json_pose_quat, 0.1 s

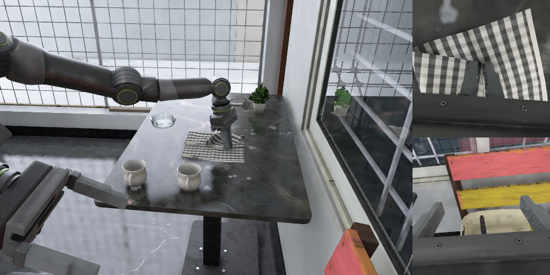R 547 -270 990, 93 0 -38, 0 -100 0, 110. L 706 448 716, 18 -10 -98, -42 -91 1, 10. Camera 689 -575 1288, -5 88 -47, 100 6 1
{"right": {"position": [0.547, -0.270, 0.990], "rotation": [0.001, -0.831, 0.002, -0.557], "gripper": 0.110}, "left": {"position": [0.706, 0.448, 0.716], "rotation": [0.027, 0.972, -0.212, 0.101], "gripper": 0.010}}

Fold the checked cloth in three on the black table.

{"left": {"position": [0.706, 0.448, 0.715], "gripper": 0.006}}
